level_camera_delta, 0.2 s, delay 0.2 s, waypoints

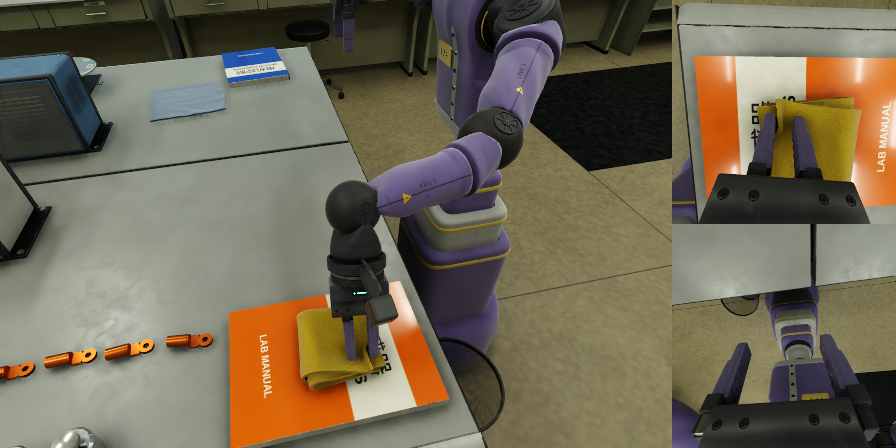R 7 234 750, 0 100 0, -20 0 98, 68. L 20 448 255, 5 87 -49, -100 1 -9, 17. Camera 495, -2 68 73, 100 3 0

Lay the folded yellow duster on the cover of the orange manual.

R500500500500500500500 L498501500500500500491
